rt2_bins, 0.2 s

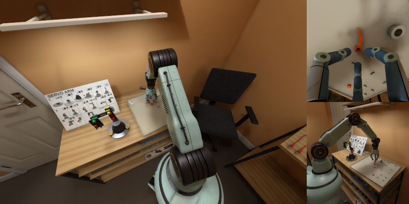R 468 -313 867, 0 0 -100, -11 -99 0, 34, tips 0 -25 146, 22 12 146, -22 13 146. Base. Head -48 48. Camera 23 151 1553, 45 -50 -74, -74 -67 0

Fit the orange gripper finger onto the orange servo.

0 127 128 126 128 128 128 193 128 128 128 128 128 128 128 128 128 128 128 128 128 128
